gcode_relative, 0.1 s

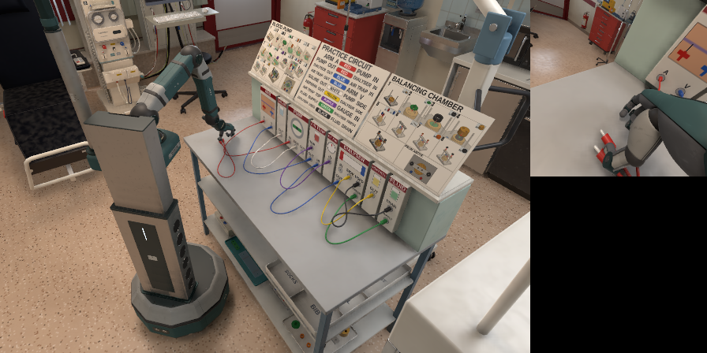R 546 -164 864, 13 17 -98, 80 -60 0, 36, tips 14 13 114, 15 84 116, 7 44 74. Base. Camera -1047 -768 1978, 75 18 -64, 23 -97 0

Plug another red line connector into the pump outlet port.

G91 G1 X-4.1 Y3.8 Z0.1 A0.0 B0.0 C0.0 S40.8
